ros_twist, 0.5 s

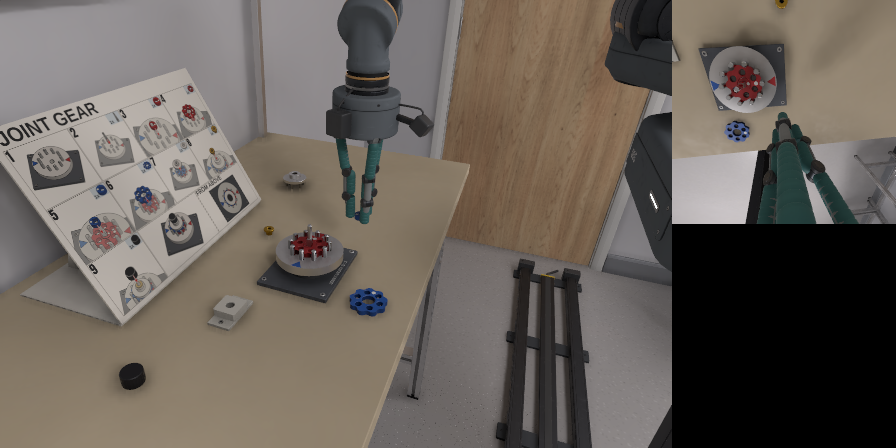R 505 -69 95, -1 0 -100, 63 -78 -1, 19. Base. Camera 299 591 464, 31 -81 -50, -93 -37 2

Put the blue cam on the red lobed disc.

twist: {linear: {x: 0.100, y: 0.101, z: 0.042}, angular: {x: 0.01, y: -0.02, z: 1.69}}
gripper: {position: 0.016}
cmd_vel: {linear: {x: 0.000, y: 0.000}, angular: {z: 0.000}}
